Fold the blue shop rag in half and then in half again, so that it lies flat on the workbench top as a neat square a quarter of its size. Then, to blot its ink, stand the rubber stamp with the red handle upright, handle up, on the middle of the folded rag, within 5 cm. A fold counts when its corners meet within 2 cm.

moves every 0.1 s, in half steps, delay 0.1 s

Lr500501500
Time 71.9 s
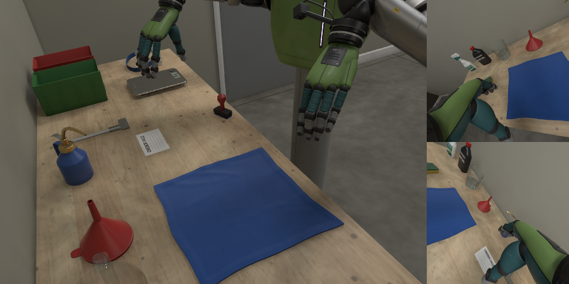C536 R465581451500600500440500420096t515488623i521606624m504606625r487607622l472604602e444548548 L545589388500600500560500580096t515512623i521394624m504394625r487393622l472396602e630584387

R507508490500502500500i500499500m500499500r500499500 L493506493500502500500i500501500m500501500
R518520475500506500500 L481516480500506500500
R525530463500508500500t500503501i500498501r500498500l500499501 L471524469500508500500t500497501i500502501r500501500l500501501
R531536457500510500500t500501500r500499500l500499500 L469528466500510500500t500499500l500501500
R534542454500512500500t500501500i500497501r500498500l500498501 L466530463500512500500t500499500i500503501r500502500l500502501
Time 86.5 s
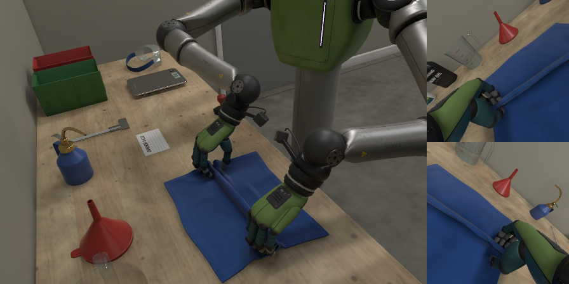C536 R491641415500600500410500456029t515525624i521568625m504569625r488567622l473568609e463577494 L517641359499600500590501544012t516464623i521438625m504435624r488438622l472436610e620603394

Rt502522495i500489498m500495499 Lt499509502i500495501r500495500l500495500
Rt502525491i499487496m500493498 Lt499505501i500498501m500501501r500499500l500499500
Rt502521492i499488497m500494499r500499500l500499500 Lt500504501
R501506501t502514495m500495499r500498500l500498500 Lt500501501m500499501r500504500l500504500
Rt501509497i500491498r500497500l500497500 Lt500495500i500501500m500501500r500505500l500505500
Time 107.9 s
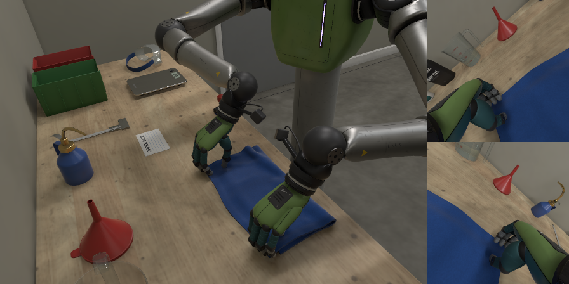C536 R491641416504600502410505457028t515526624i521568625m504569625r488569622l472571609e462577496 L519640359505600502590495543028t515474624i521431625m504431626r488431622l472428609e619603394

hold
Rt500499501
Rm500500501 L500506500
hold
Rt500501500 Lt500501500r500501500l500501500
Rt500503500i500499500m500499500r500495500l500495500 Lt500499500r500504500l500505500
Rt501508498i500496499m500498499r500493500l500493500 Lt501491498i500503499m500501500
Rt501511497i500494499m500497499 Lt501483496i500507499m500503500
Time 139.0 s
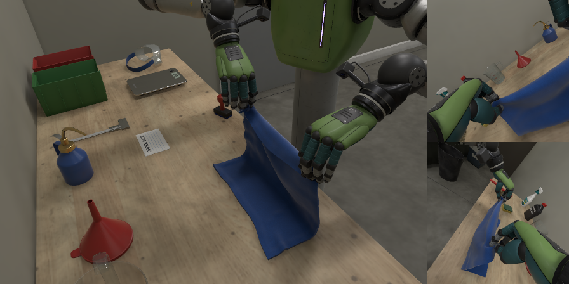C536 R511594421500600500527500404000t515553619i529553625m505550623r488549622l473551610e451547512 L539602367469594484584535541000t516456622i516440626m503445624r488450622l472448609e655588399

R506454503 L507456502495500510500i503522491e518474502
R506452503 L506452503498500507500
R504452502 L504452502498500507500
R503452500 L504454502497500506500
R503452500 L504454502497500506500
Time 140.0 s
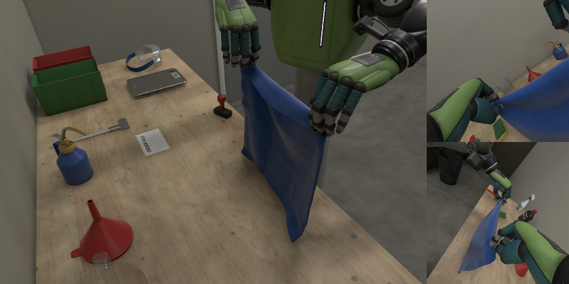C536 R513568422500600500527500404000t515553619i529553625m505550623r488549622l473551610e454535512 L541577367458588479580547538000t516455622i516440626m503445624r488450622l472448609e657580398

R500464500 L500466500498500504500
R500468500 L500468500498500504500
R500472500 L500472500
R499476499 L500476500499500501500
R500486500 L500488500499500501500
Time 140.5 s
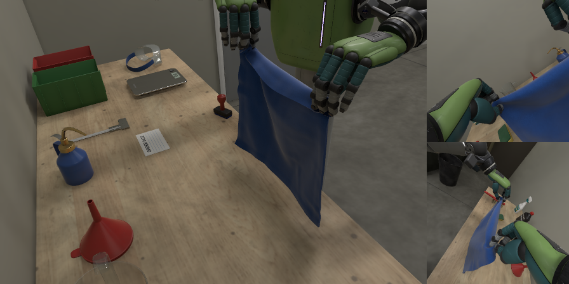C536 R513560422500600500527500404000t515553619i529553625m505550623r488549622l473551610e456531512 L541569368456587478578550538000t516455622i516440626m503445624r488450622l472448609e655580396

L500496500
hold
hold
hold
hold
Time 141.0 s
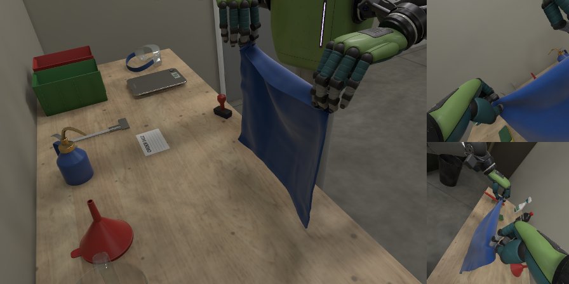C536 R513559422500600500527500404000t515553619i529553625m505550623r488549622l473551610e456531512 L540568367455587478578550538000t516455622i516440626m503445624r488450622l472448609e655580396

hold
hold
hold
hold
hold
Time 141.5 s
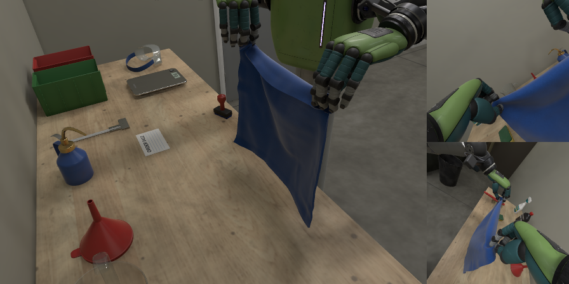C536 R513559422500600500527500404000t515553619i529553625m505550623r488549622l473551610e456531512 L540568367455587478578550538000t516455622i516440626m503445624r488450622l472448609e655580396

hold
hold
hold
hold
hold
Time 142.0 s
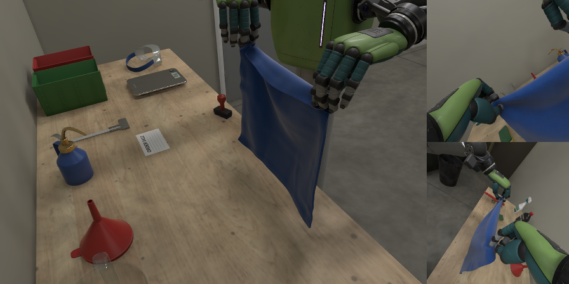C536 R513559422500600500527500404000t515553619i529553625m505550623r488549622l473551610e456531512 L540568367455587478578550538000t516455622i516440626m503445625r488450622l472448609e655580396

hold
hold
hold
hold
hold
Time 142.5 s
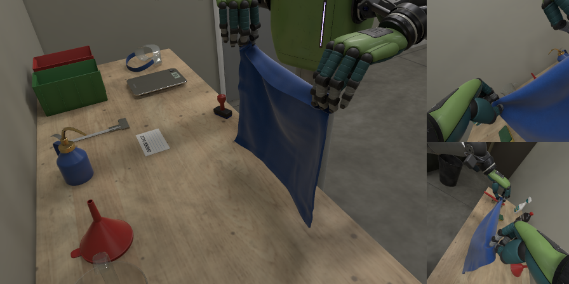C536 R513559422500600500527500404000t515553619i529553625m505550623r488549622l473551610e456531512 L540568367455587478578550538000t516455622i516440626m503445625r488450622l472448609e655580396

hold
hold
hold
hold
hold
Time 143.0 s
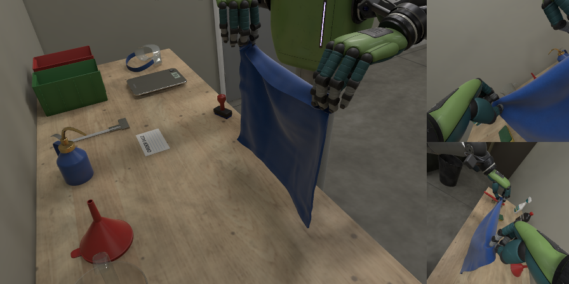C536 R513559422500600500527500404000t515553619i529553625m505550623r488549622l473551610e456531512 L540568367455587478578550538000t516455622i516440626m503445625r488450622l472448609e655580396

hold
hold
hold
hold
hold
R499508499 L499506499
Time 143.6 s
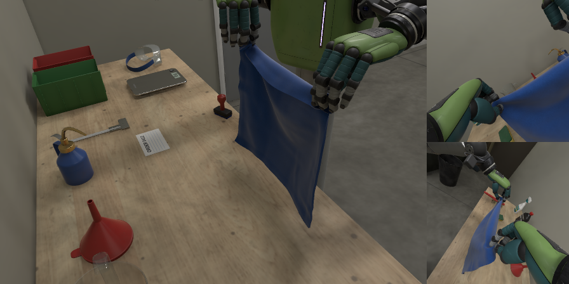C536 R513559422500600500527500404000t515553619i529553625m505550623r488549622l473551610e456531512 L540568367455587478578550538000t516455622i516440626m503445625r488450622l472448609e655580396

R499518499 L496514498
R497524500 L492518497
R497524500 L492520497
R494524500e496506504 L492522497
R493526498 L489522494
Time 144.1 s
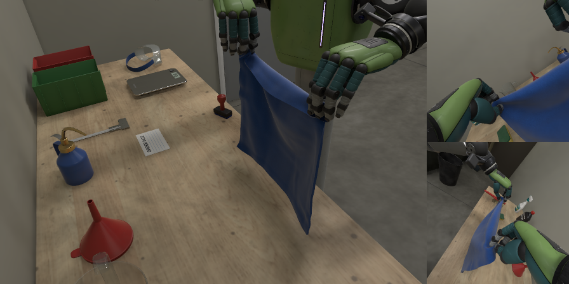C536 R512565422500600500527500404000t515553619i529553625m505550623r488549622l473551610e455534512 L539573367455587478578550538000t516455622i516440626m503445625r488450622l472448609e655582396

R492526497 L486518494
R490526495 L483516491
R486522494 L481514491
R481520491 L476514489
R475518488 L474514486
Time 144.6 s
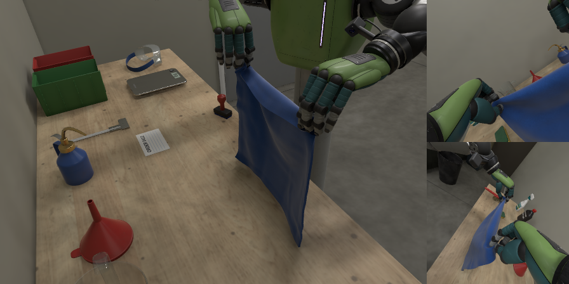C536 R508572420500600500528500404000t515553619i529553625m505550623r488549622l473551610e453538512 L534578364455587478578550538000t516455622i516440626m503445625r488450622l472448609e650586395

R472516488 L472514488
R471514486 L471512486
R469514485 L471512486
R467514482 L469512485
R468514483 L471514486
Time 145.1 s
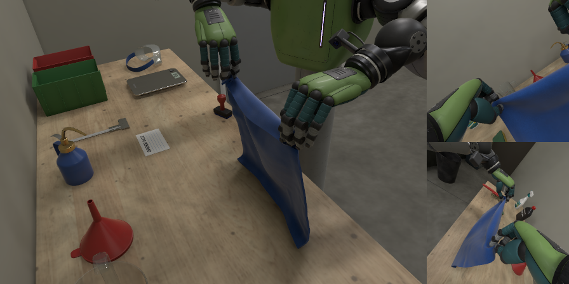C536 R500576416500600500527500404000t515553619i529553625m505550623r488549622l473551610e452542512 L526581360455587478578550538000t516455622i516440626m503445625r488450622l472448609e640591393

R469516485e499506501 L471516486
R469516485 L472518485
R469518485 L472520485
R471520486 L472520488
R471522486 L472522488
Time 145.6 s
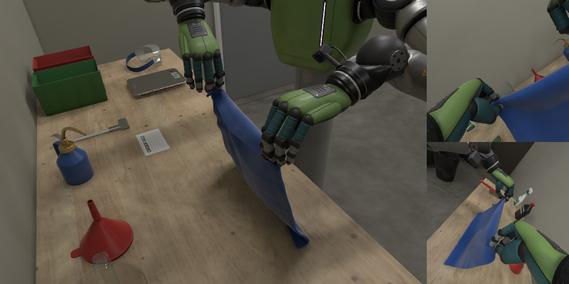C536 R492581412500600500527500404000t515553619i529553625m505550623r488549622l473551610e452545512 L518586357455587478578550538000t516455622i516440626m503445625r488450622l472448609e632595392

R472522488 L475522488
R474524486 L478524488
R475526488 L476526489
R476528489 L478528491
R476530489 L479528489
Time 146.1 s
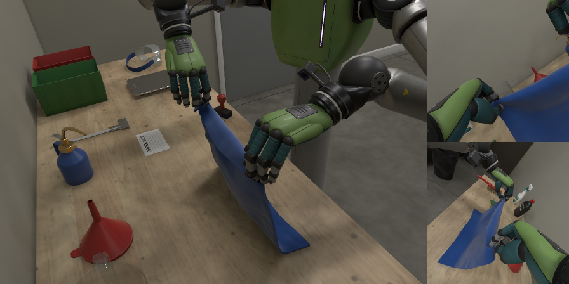C536 R484588408500600500528500404000t515553619i529553625m505550623r488549622l473551610e451550511 L511593353455587478578550537000t516455622i516440626m503445625r488450622l472448609e627599392

R479528489 L481528491
R481528491 L482528492
R482530492 L485528492
R483530494 L486528494
R486530494e500510500 L489528494
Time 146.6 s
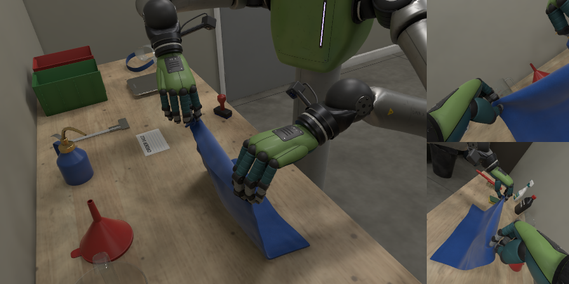C536 R479596406500600500528500404000t515553619i529553625m505550623r488549622l473551610e451555510 L506601351455587478578550537000t516455622i516440626m503445625r488450622l472448609e623602393

R487530495 L490528495
R490528495 L492528497
R493528496 L493528496
R494528497 L494526497
R496526498 L496524498
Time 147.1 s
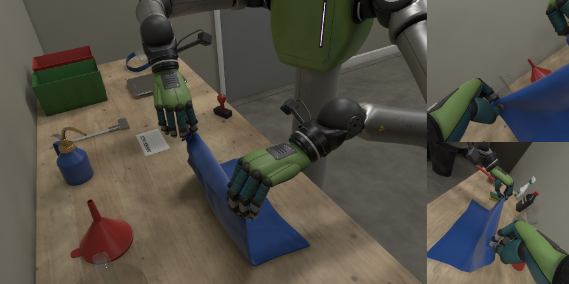C536 R477604405500600500527500404000t515553619i529553625m505550623r488549622l473551610e451559510 L504609350455587478578550538000t516455622i516440626m503445625r488450622l472448609e621605395

R496522498 L499522499
R497522500 L499520499
R499522499 L499520499
R499518499 L499516499
R500510500 L500510500
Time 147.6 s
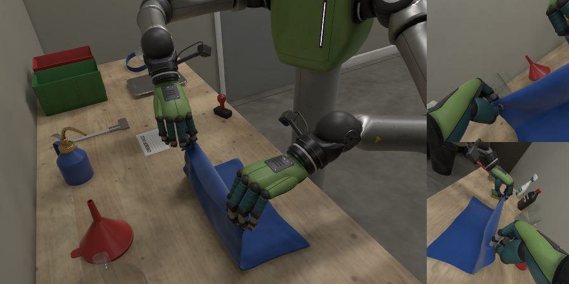C536 R476610404500600500528500404000t515553619i529553625m505550623r488549622l473551610e451562510 L504614350455587478578550538000t516455622i516440626m503445625r488450622l472448609e621607396

hold
hold
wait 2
R504504502 L501504501
R508510503 L503510500
R511514506 L506516500
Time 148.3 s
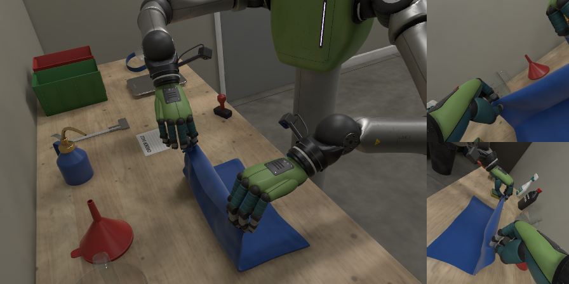C536 R477611405500600500527500404000t515553619i529553625m505550623r488549622l473551610e451563510 L504616350455587478578550537000t516455622i516440626m503445625r488450622l472448609e622608397

R514514509 L507518502
R515516508e497498506 L507518502
R515518508 L508518503
R517518509 L511520503
R519522509 L513520505
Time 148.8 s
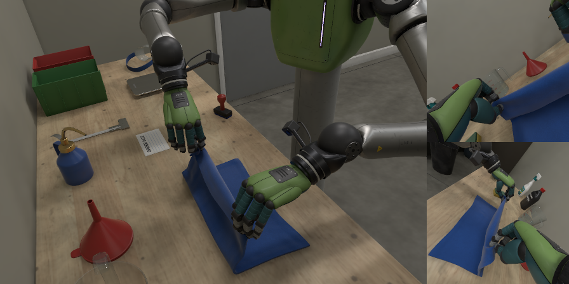C536 R481616407500600500527500404000t515553619i529553625m505550623r488549622l473551610e451564511 L506621351455587478578550538000t516455622i516440626m503445625r488450622l472448609e625609398

R518522508 L514520506
R518522508 L517520506
R518524508 L517520506
R521526508 L518520508
R521526508 L518518508
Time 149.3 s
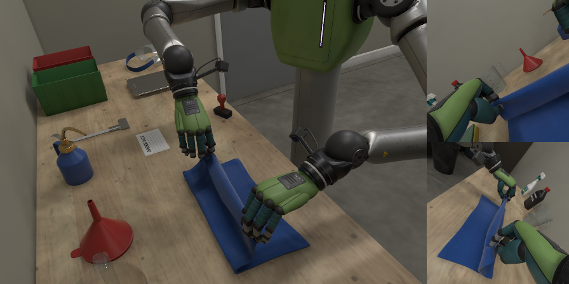C536 R486622409500600500527500404000t515553619i529553625m505550623r488549622l473551610e451567512 L511626352455587478578550538000t516455622i516440626m503445625r488450622l472448609e630611400

R519524509 L518518508
R519522509 L517518506
R521522508 L518518508
R521520508 L518518508
R522518509 L518518508
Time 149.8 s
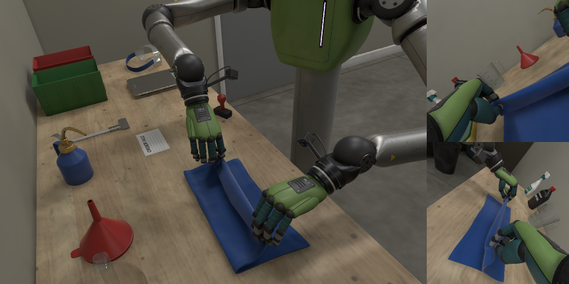C536 R492629411500600500527500404000t515553619i529553625m505550623r488549622l473551610e451570512 L516631355455587478578550537000t516455622i516440626m503445625r488450622l472448609e635611403

R519518509e501502499 L517516506
R519518509 L517514506
R517514506 L515512505
R515514508 L513510505
R514512506 L511510503
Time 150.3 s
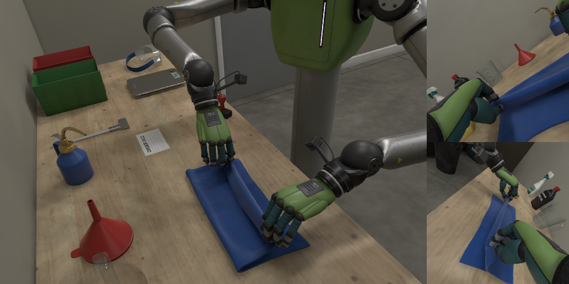C536 R497633414500600500527500404000t515553619i529553625m505550623r488549622l473551610e451571512 L520635356455586478578550537000t516455622i516440626m503445625r488450622l472448609e640612405

R511510506 L510510505
L506506503
R501502501
hold
hold
R494494497 L494494497
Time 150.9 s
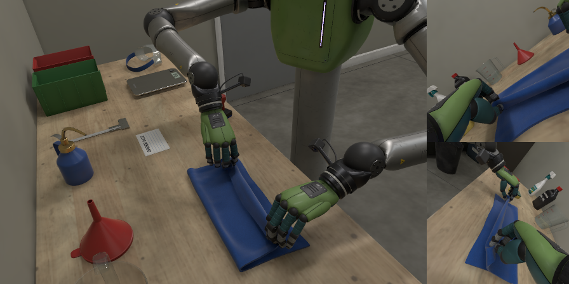C536 R498634414500600500527500404000t515553619i529553625m505550623r488549622l473551610e451572512 L521636357455587478578550538000t516455622i516440626m503445625r488450622l472448609e641612405

R488488492 L489488494
R483482491 L486484491
R481480491 L485482492
R481480491 L482482492
R478478491 L481480491
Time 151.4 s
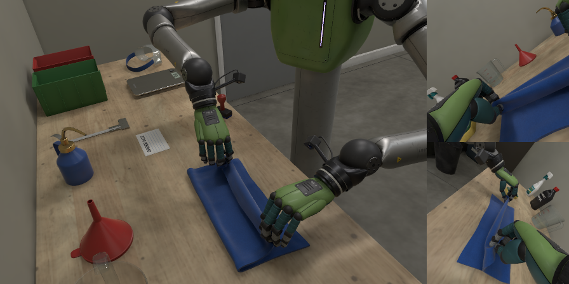C536 R494630412500600500527500404000t515553619i529553625m505550623r488549622l473551610e451570512 L517632355455587478578550537000t516455622i516440626m503445625r488450622l472448609e637611403

R476474489 L481478491
R475472488 L478476491
R473472489 L476476489
R473472489 L478476491
R473472489e499482499 L479474492
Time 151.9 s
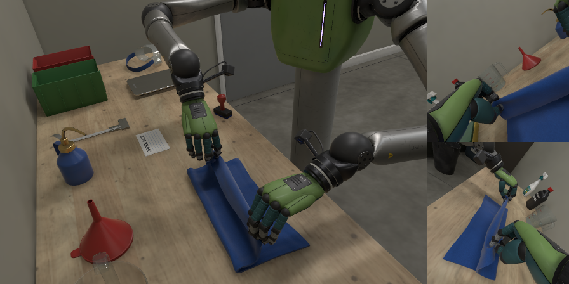C536 R487622409500600500527500404000t515553619i529553625m505550623r488549622l473551610e451567512 L511626352455587478578550538000t516455622i516440626m503445625r488450622l472448609e631610400

R476474489 L481474491
R476474489 L481476491
R478476491 L480476494
R478478491 L483478494
R481478491 L486480494
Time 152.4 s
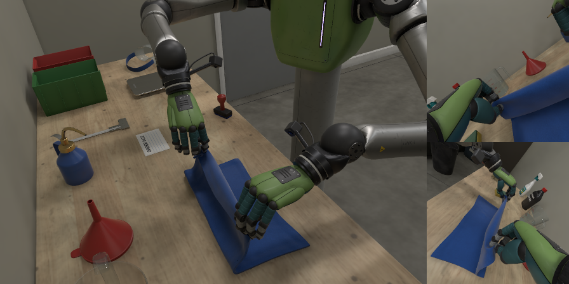C536 R481616406500600500527500404000t515553619i529553625m505550623r488549622l473551610e451564511 L506619350455587478578550538000t516455622i516440626m503445625r488450622l472448609e624609398

R485480492 L487482495
R487486495 L489486497
R493498498 L496496498
R500508500 L503506500
R506514503 L507512502
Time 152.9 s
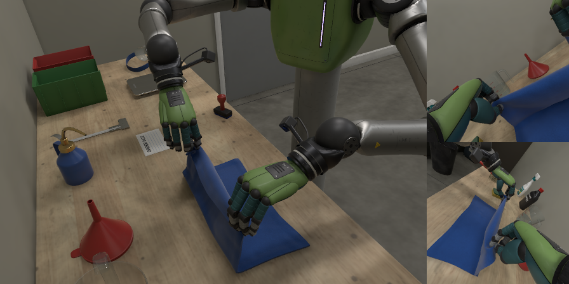C536 R478614405500600500528500404000t515553619i529553625m505550623r488549622l473551610e451563510 L504617350455587478578550538000t516455622i516440626m503445625r488450622l472448609e622608397

R506516503 L506514503
R506518503 L506514503
R507518504 L508516503
R511518506 L513516505
R513520505 L513518505
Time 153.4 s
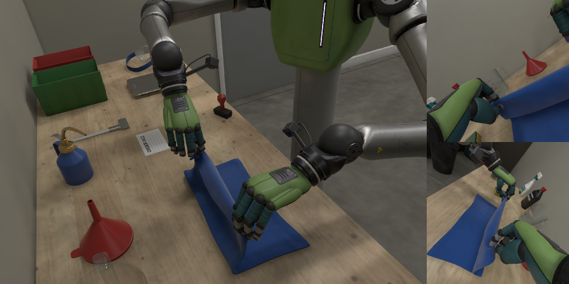C536 R480618406500600500527500404000t515553619i529553625m505550623r488549622l473551610e451565511 L507621350455587478578550538000t516455622i516440626m503445625r488450622l472448609e625609398

R514520506 L513518505
R515520508e499500501 L514518506
R517518506 L515516508
R517518506 L514518506
R518520508 L515516505
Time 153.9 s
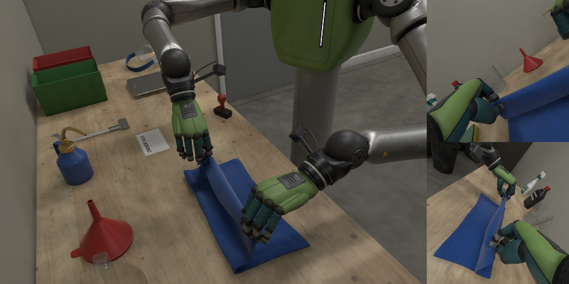C536 R485624408500600500528500404000t515553619i529553625m505550623r488549622l473551610e451567511 L510626352455587478578550538000t516455622i516440626m503445625r488450622l472448609e629611400

R518518508 L517516506
R518518508 L517516506
R518520508 L517518506
R518518508 L515516508
R518516508 L515516508
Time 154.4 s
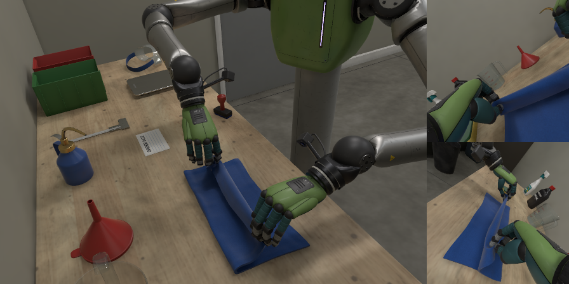C536 R489629410500600500527500404000t515553619i529553625m505550623r488549622l473551610e451569511 L515631354455587478578550538000t516455622i516440626m503445625r488450622l472448609e634611402

R517516506 L517514506
R517516506 L517514506
R517514506 L514514506
R515514508 L514512506
R514512506 L513510505
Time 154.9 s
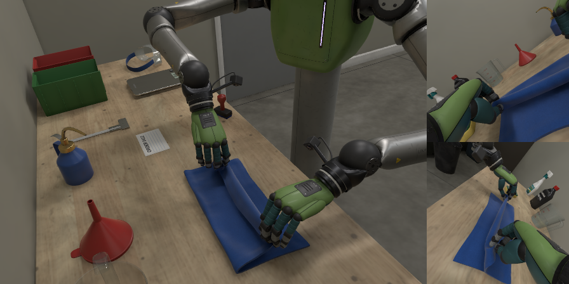C536 R494633412500600500527500404000t515553619i529553625m505550623r488549622l473551610e451571511 L519634356455587478578550538000t516455622i516440626m503445625r488450622l472448609e639612404

R514510506 L513510505
R513508505 L510510505
R510508505 L508508503
hold
L501502501
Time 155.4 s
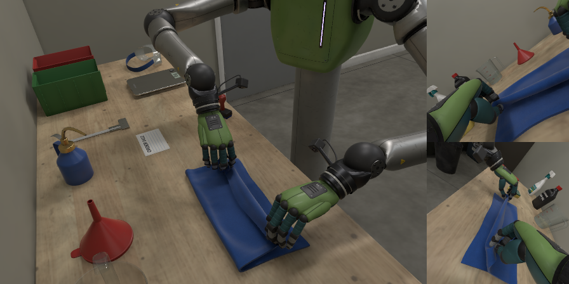C536 R497635413500600500528500404000t515553619i529553625m505550623r488549622l473551610e452573511 L521636357455587478578550538000t516455622i516440626m503445625r488450622l472448609e641612405

R500500500
hold
Rt504517490 Lt503475487
Rt503509495i492489495m500499499r500503500l499503500 L501500501t502483492i503518494m501505498r500497500l500497500
R501500501t501496502i493495498m500503501r500506500l500504499 L503500500t500497499i504509497m501501500r500494500l500494500
R504500502t500480505i494507500m500512502r500512500l499513500 L504498502t499514502i504497499m501492500r500487500l500489500
Rt502483505i496504500m500506502r500507500l500507500 L504498502t497509502i503502499m501497500r500494500l500494500
R506500503t502474506i496508500m500510503r500509500l500506500 L504496502t497515502i501496499m500492500r500492500l500493500
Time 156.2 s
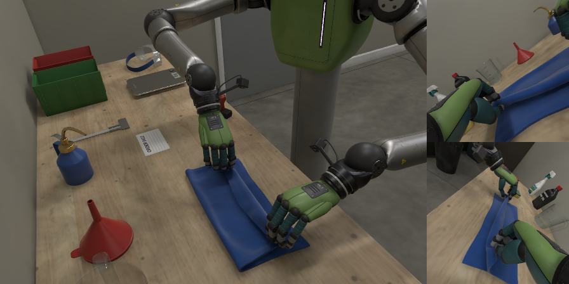C536 R497635413500600500527500404000t513552619i524557626m504553622r488557621l472558609e452573511 L522636357455587478578550538006t517461623i521440625m504441625r488441622l472440609e642612406

R507500504t503477506i496502499m500505502r500502500l500502500 L506496503t498506501i500498500m500497501r500497500
R510500505t501486502i496508499m500509501r500507500l500508500e499494499 L510496505t500508500i500492500m500493500r500492500l500491500
R511500506t500491500i497513499m500514500r500510500l500509500 L513496505t500510500i500489500m500490500r500490500l500489500
R514500506t499490499i497519498m500519499r500513500l499516500 L517498506t500513500i500485500m500486500r500490500l500487500
R518500508i498518498m500521499r500511500l500513500 L518498511i500489500r500489500l500490500
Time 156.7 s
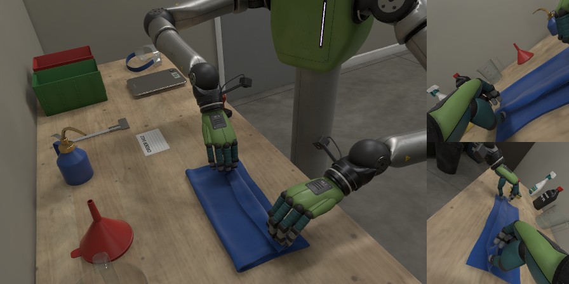C536 R500635415500600500527500404032t516523625i519571625m504568625r488568621l473568609e452572511 L525635358455587478578550538030t515476624i521431625m504430625r488431622l472428609e646610406

R524498511i498513498m501516499r500508500 L521496511l500494500
R524494511i499506499r500505500 L524494511
R525488512i499500500 L525488512
R524482511i500496501m502501501 L525484512
R521476511i500494501m502499502 L521478511
